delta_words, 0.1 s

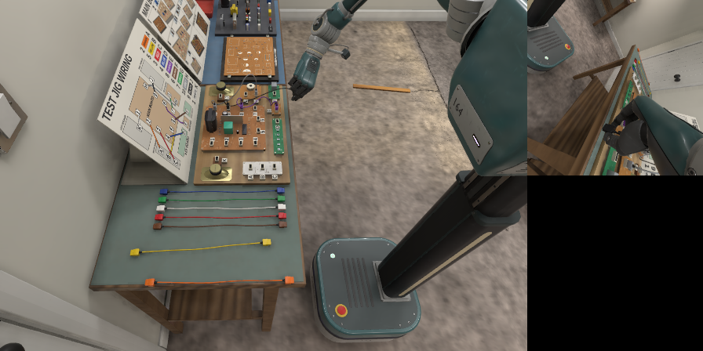R 116 722 839, -47 88 7, -6 4 -100, 3, tips 20 34 124, 16 58 126, 6 45 63, -10 43 56, -22 42 51. Base. Camera 1550, 1 82 57, 100 -1 0

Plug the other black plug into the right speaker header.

R left 9 up 21 near 1 tipnear 2 ccw 2 tipleft 4 close 3t501520492i504480492m500500500r500499500l500500500 B500500500
